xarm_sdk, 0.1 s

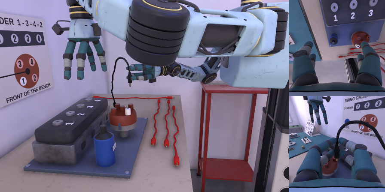R 459 28 239, 60 80 0, 80 -60 0, 3, tips 19 -8 132, 19 11 131, -19 12 130, -19 -13 130. L 504 269 286, 0 0 -100, 0 -100 0, 112, tips 19 66 131, 19 -66 131, -19 -66 131, -19 66 131. Base. Camera 204 759 366, 26 -93 -28, -96 -26 -2
right.set_servo_cartesian([458.7, 28.3, 238.8, 3.8, -89.9, -130.9])
right.set_gripper_position(20)
right.move_thumb(18.6, -8.1, 131.8)
right.move_index(18.6, 10.7, 131.3)
right.move_middle(-18.6, 12.4, 130.5)
right.move_ring(-18.6, -12.7, 130.2)
left.set_servo_cartesian([503.5, 269.0, 285.9, 179.9, 0.1, 0.0])
left.set_gripper_position(850)
left.move_thumb(18.6, 66.1, 131.0)
left.move_index(18.6, -66.1, 131.0)
left.move_middle(-18.6, -66.1, 131.0)
left.move_ring(-18.6, 66.2, 131.0)
base.move(0.0, 0.0, 0.0)

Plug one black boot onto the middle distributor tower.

right.set_servo_cartesian([459.0, 27.3, 238.7, 16.6, -89.9, -143.7])
right.set_gripper_position(0)
right.move_thumb(18.5, 19.0, 114.8)
right.move_index(18.6, -27.4, 103.9)
right.move_middle(-18.6, -23.1, 106.7)
right.move_ring(-18.6, 22.5, 106.8)
left.set_servo_cartesian([503.9, 268.0, 286.0, 180.0, 0.1, 0.0])
base.move(0.5, 2.1, 0.0)
